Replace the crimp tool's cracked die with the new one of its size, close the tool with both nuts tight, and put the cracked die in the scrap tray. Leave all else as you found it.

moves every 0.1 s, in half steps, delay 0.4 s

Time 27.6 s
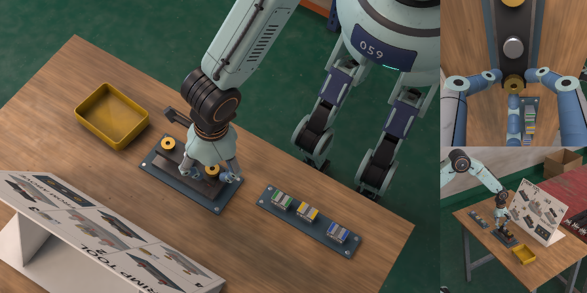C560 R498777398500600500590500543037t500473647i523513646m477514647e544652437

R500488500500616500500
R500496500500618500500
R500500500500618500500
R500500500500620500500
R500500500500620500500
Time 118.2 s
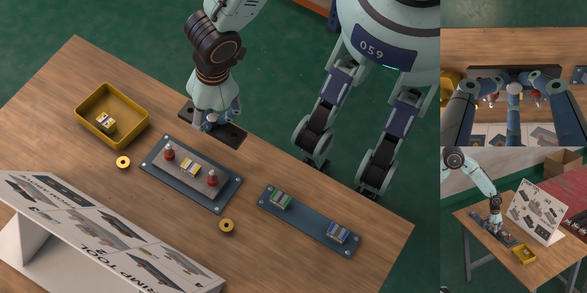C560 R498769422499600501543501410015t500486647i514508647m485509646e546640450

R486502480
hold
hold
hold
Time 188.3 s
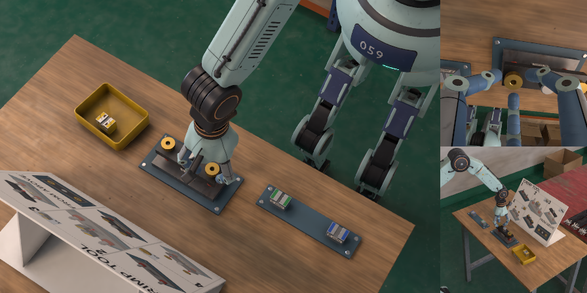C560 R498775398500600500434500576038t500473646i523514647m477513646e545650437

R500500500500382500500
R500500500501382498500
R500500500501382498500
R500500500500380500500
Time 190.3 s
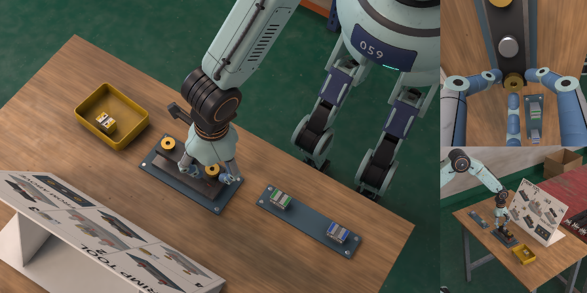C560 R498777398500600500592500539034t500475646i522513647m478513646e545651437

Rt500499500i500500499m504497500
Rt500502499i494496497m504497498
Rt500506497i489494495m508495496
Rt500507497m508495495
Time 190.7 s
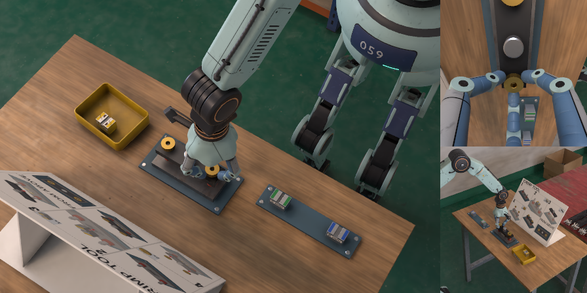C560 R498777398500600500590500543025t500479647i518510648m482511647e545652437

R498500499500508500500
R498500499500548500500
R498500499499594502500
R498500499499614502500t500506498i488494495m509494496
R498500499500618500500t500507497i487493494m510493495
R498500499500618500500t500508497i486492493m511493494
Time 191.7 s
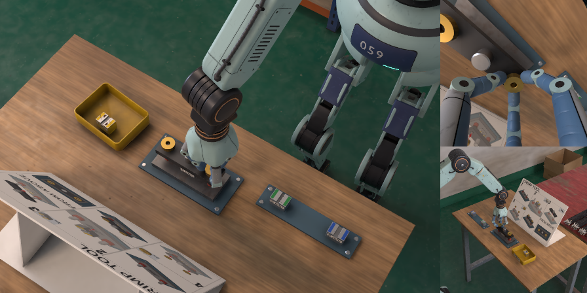C560 R498777398500600500589500454023t500480646i517510647m484510646e545652437

R500500500500620500500
R500498500500620500500
R500498500500620500500
R500498500500620500500
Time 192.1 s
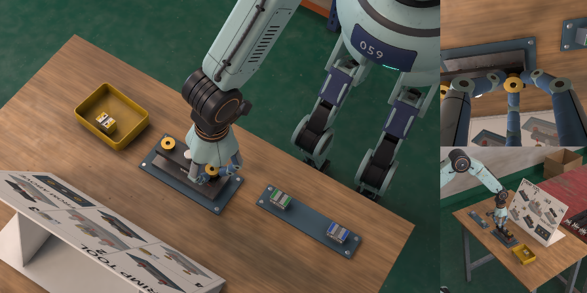C560 R498777398500600500521500402023t500480646i517509647m484509646e545652437

R500498500500620500500
R500498500499618502500
R500500500499620502500
R500500500498620499500t500508497i488495495m508494496
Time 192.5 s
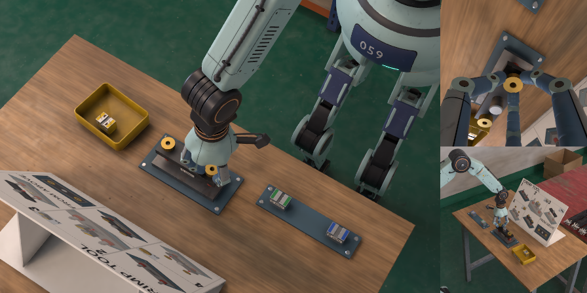C560 R498777398500600501436501423023t500480646i517509647m483509646e545652437

R500498500498618499500t500509496i487494494m510494495
R500500500500620500500m511494495
R500500500500620500500
R501498498500618500500t500509496
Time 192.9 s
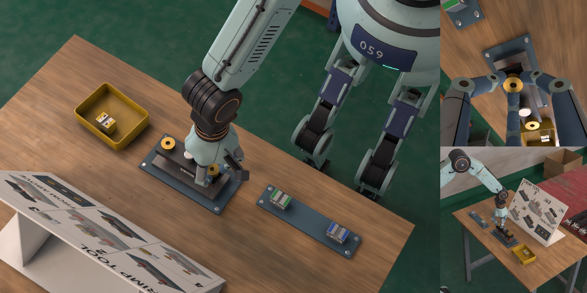C560 R498777398500600500400500501023t500480646i517509647m483509646e545652437

R498498499500620500500
R498498499500620500500
R498498499500620500500
R498498499500618500500
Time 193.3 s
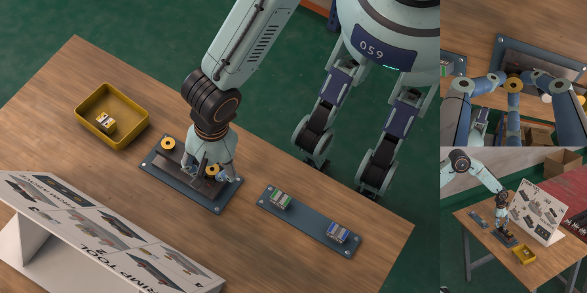C560 R498777399500600500438500579023t500480646i516510647m483509646e544652437

R500500500500612500500t500506497i489496495m508493495
R501498498500570500500t500502499i496498498m503497498
R501498498500524500500t500498500i501501500m499499500
Rt500496500i503502500m497500500
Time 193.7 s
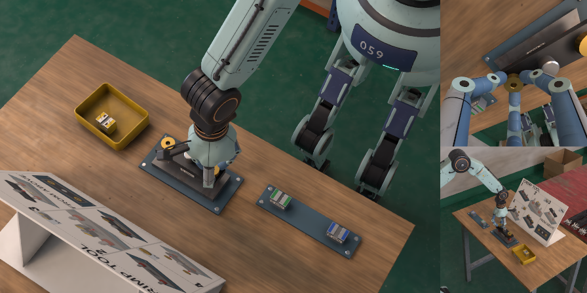C560 R498777398500600500523500597022t500481646i517508647m484512647e544652437

Rt500494500i504503500m495501500
R500500500t500494500i506504499m493502499
Rt500496501i504503500m495502500
Rm497501500
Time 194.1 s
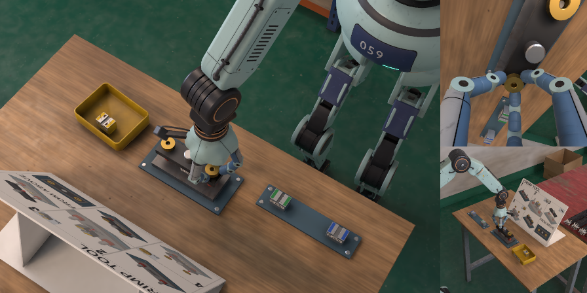C560 R498777398500600500561500579025t500479646i518510647m483512647e544652437

hold
hold
R502492501500452500500
R502484501500406500500
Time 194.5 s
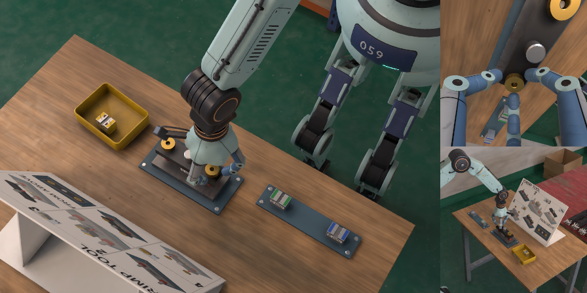C560 R498777398500600500561500580038t500473646i524513647m476514647e545652437

R500488500500388500500
R498496499500388500500
R498500499500384500500
R500500500500386500500
R500500500500386500500
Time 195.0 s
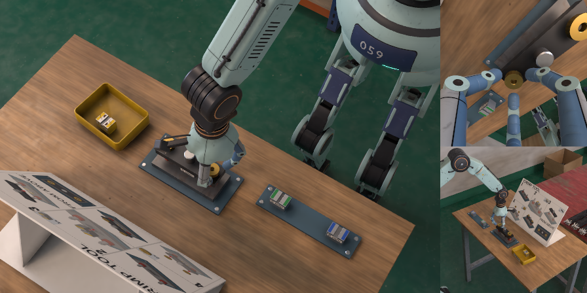C560 R498775399500600500520500598038t500473647i524514647m476514647e545650437

R500500500500384500500
R500500500500386500500
R500500500500386500500
R500500500500386500500
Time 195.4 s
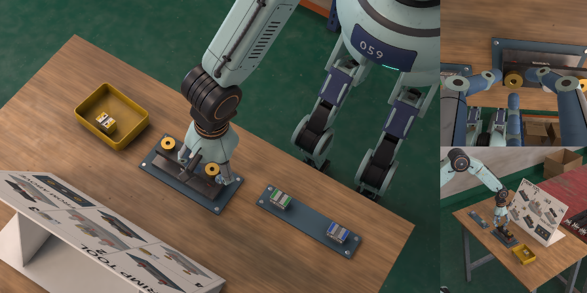C560 R498775398500600500439500579038t500473647i524514647m476514647e545650437

R499500502500386500500
R500500500500386500500
R500500500500388500500
R500500500501388498500
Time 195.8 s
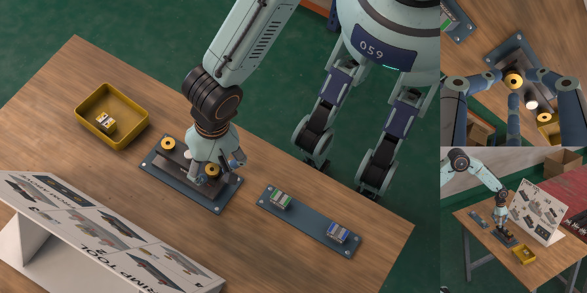C560 R498775398500600500400500505038t500473647i524514647m476514647e545650437

R498500499501384498500
R498500499500386500500
R500500500500386500500
R500498500500384500500
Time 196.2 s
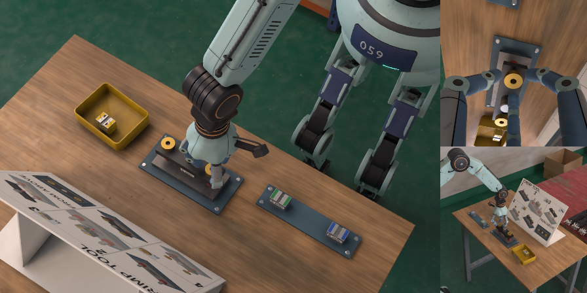C560 R498775398500600500430500428038t500473647i524514647m476514647e545650438

R501500498500386500500
R500500500500388500500
R500500500500386500500
R500500500500386500500
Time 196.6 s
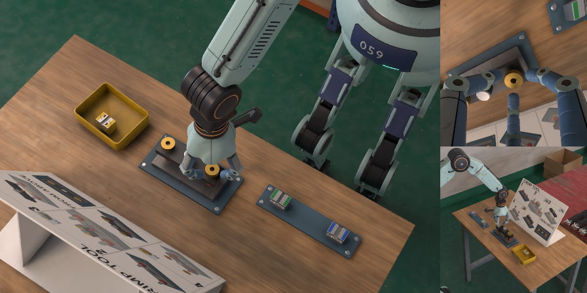C560 R498775398500600500509500400038t500473647i524514647m476514647e545650438

R500502500500392500500
R500510500500432500500
R500516500500476500500t500505500i495497500m504498500
R500512500
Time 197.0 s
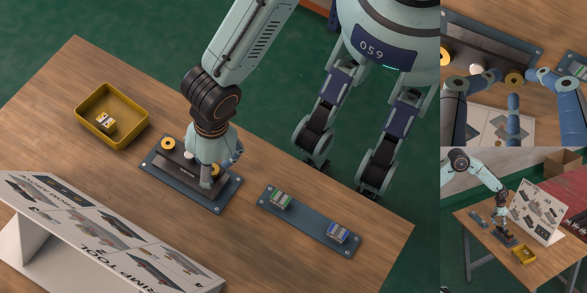C560 R498775398500600500581500441038t500473647i524514647m476514647e545650438

Rt500505500i495497500m504497500
Rt500505500i494497499m504497500
Rt500505500i494497499m504497500
Rt500505500i499500499m505498500
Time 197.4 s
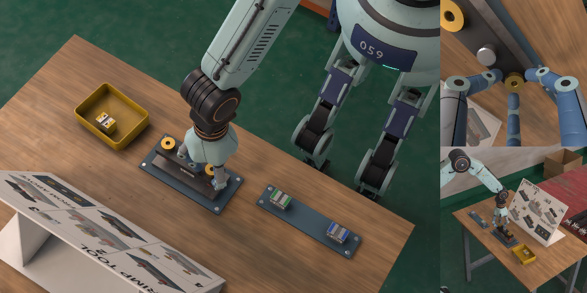C560 R498777398500600500598500479034t500475647i522513647m478513647e545651437

R500500500500508500500t500500499m502499500
R500500500500544500500t500504498i493496497m505497498
R502500501500584500500t500507496i488493495m509495495
R500500500500600500500t500508497m509494495
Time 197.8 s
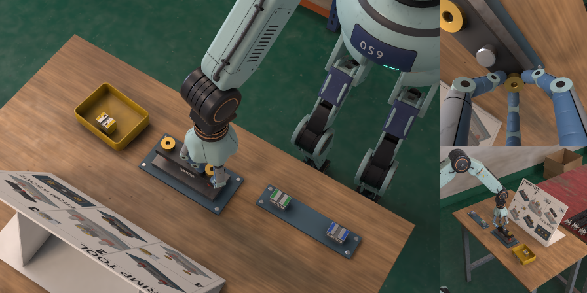C560 R498777398500600500598500479025t500480647i518511647m482510647e544652437

R500500500500604500500t500509496i488494494m510493494
R500500500500606500500t500510496i486494494m511493494
R501500498500606500500
R501498498500604500500
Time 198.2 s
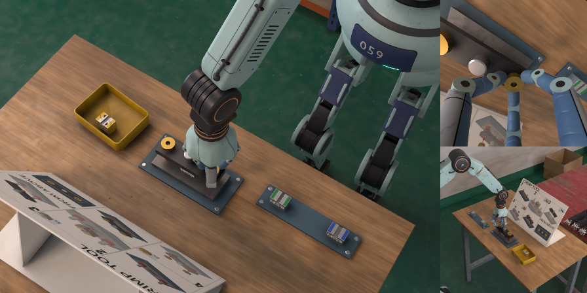C560 R498777398500600500580500441023t500481646i518509647m483510647e545652437

R498498499500604500500
R498500499500606500500
R498500499500604500500
R499498497500606500500
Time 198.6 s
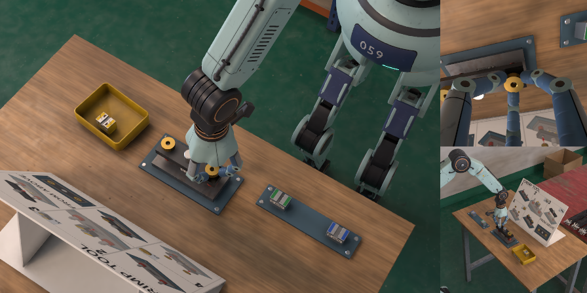C560 R498777398500600500515500401022t500481646i517509646m483509646e545652437

R498498499499606502500
R498498499499604502500
R498498499500604500500
R500500500500606500500
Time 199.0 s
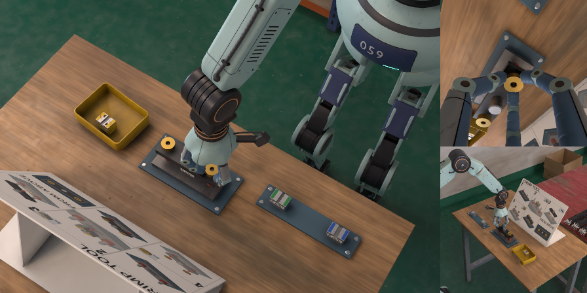C560 R498777398500600501440501420022t500481646i517509647m483509646e544652437

R500500500500598500500t500508497i489497496m508493496
R500500500500560500500t500503499i496499499m503498499
R500500500499524502500t500499500i501500500m499501500
Rt500496500i503501500m498502500
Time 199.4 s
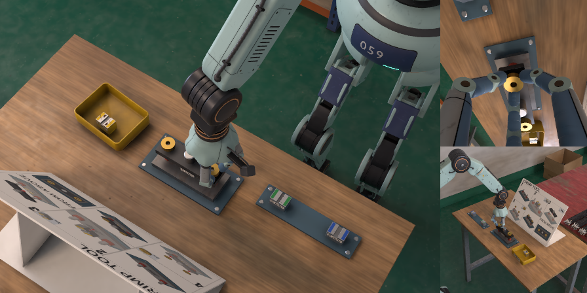C560 R498777398500600501401500486022t500481647i518508647m484510646e545652437

Rt500495500i505502500m496503500
Rt500493500i506505500m494503500
Rt500496500i504504500m495502500
Rm497501500
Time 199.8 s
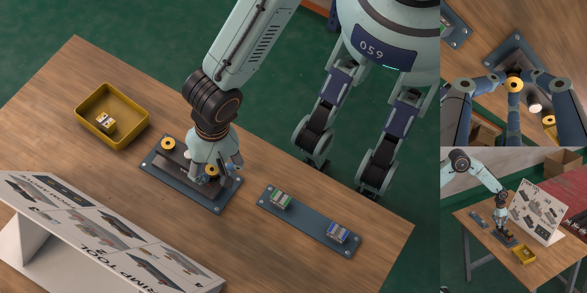C560 R498777398500600500403499524025t500479647i519509647m482511647e545651437

Ri500501500
hold
hold
hold
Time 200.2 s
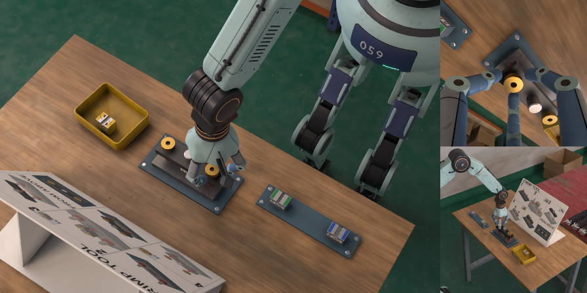C560 R498777398499600500403499524038t500473647i524513647m477513647e545651437

R500500500499500497500t500506500i495497500m505497500
hold
Ri495497500m505497500
Rt500506500i494497500m505497500
Rt500505500i495497500m505497500
Rt500501500i497499500m501499500
Rt500508496i489494494m511494494
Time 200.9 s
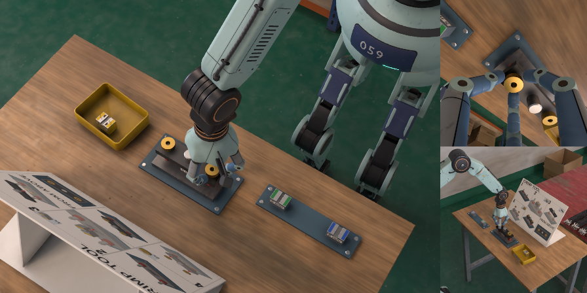C560 R498777398501600500403501524029t500478647i520511647m480511647e544652437

Rt500516491i480489487m520488487
Rt500522488i473485481m527485482
R500500500500506500500m526485483
R500500500500510500500t500520489i474486483
R499500502500514500500
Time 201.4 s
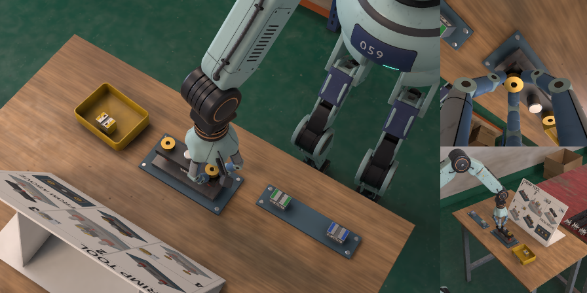C560 R498777398501600500403501524024t500480647i517510648m482510647e544652437

R499502502500514500500
R499502502500514500500
R500502500500514500500
R500502500500514500500i472489483m523484484
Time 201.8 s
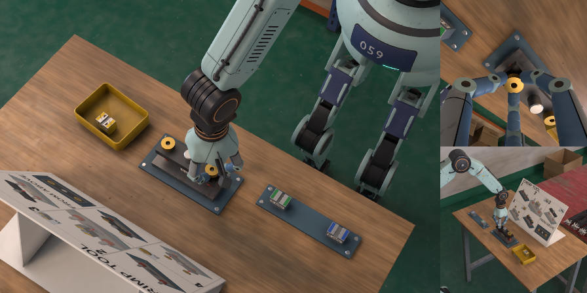C560 R498777398501600500404501527021t500482646i517508646m484510646e544652437

R500502500500514500500
R500500500500516500500i471491483m521482484
R500500500502516501500
R498500499502514501500
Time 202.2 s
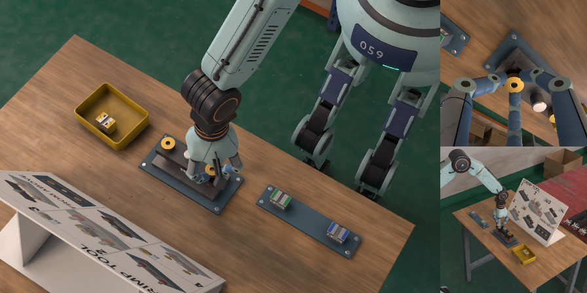C560 R498777399501600500407501537021t500482646i518507646m485511646e544652437

R498500499500514500500i470491483m520480485
R500500500500516500500
R500500500500516500500
R500500500500514500500i470493483m519478484
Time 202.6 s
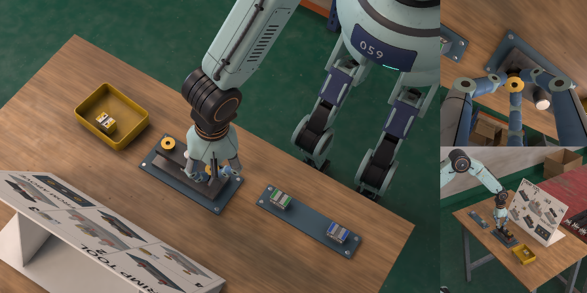C560 R498777399500600500412500547021t500482646i519507646m486512646e545652437

R500500500500514500500
R500500500500516500500i469494483m518476484
R500500500500514500500
R500500500500510500500t501520490i469496483m517474484
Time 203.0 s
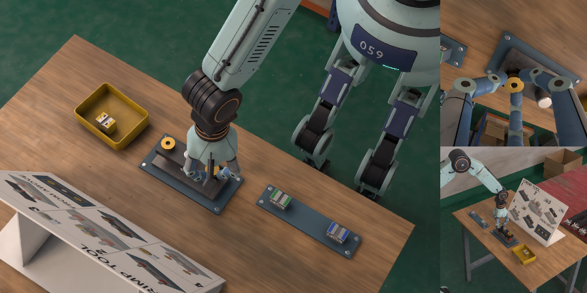C560 R498777398500600500417500556021t500482646i518506646m487513646e544652437

hold
Rt501520490i468498483m516473484
hold
Rt501515492i475495487m515480487
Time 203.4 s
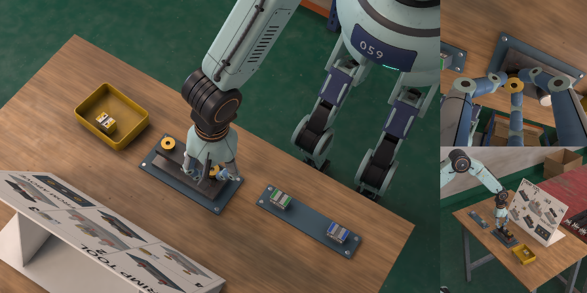C560 R498777398500600500423500563021t500482646i518505646m487513646e544652437

Rt500505498i491499497m505493497
R500494500t500499500i501500500m499500500
R502472501500496500500t500497500i502502500m497501500
R502446504500484500500t500500499i500501500m499499500
R506418520500458500500t500498500i501501500m498501500
R510408541500432500500t500494500i504505500m493501500
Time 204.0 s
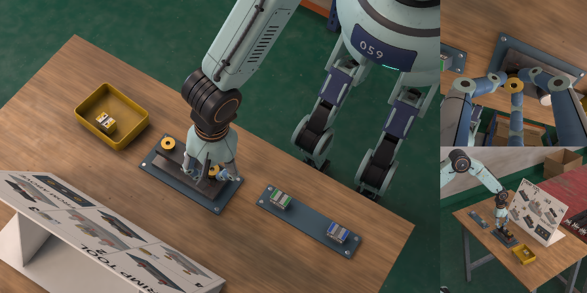C560 R498777398500600500423500564022t500481646i519505646m487514646e544652437

R514426569500422500500t500486500i510510500m486504500
R519454591501422498500t500495500i504506500m493500500
R522472605501426498500t500490500i509508500m489503500
R522480605501432498500i505505500
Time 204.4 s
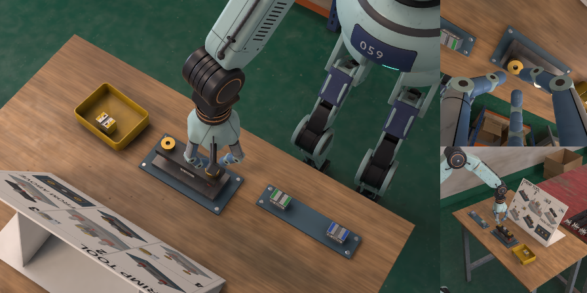C560 R499764401500600500411500546026t500479646i520506646m485515646e548645441

R518484586502446501500t500492500i506505500m493503500
R511488563502460501500
R505494534503478499500
hold
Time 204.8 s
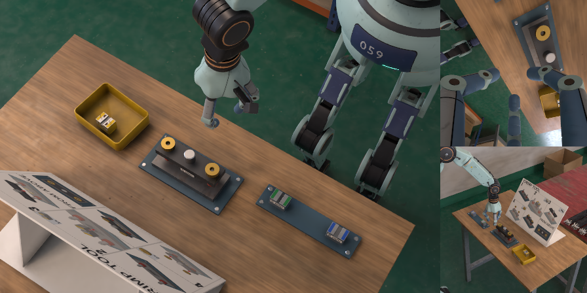C560 R503754421500600499400500491048t500468646i528515646m473517646e555632453

R499502502
hold
hold
hold
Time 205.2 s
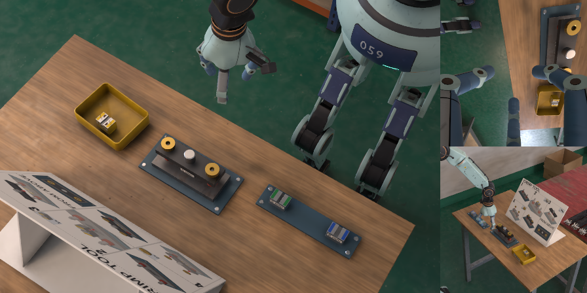C560 R505752432500600500406500466059t500462646i532519647m468519646e559626460

hold
hold
hold
hold
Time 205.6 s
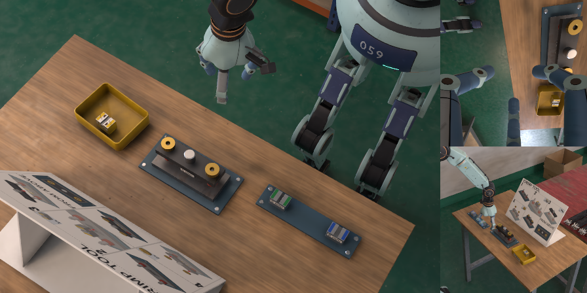C560 R505752432500600500406500467059t500462646i533519647m468519646e559626460

hold
hold
hold
hold
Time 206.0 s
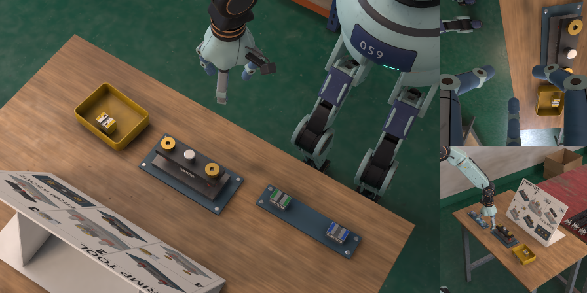C560 R505752432500600500406500467059t500462646i533519647m468519646e559627460

done
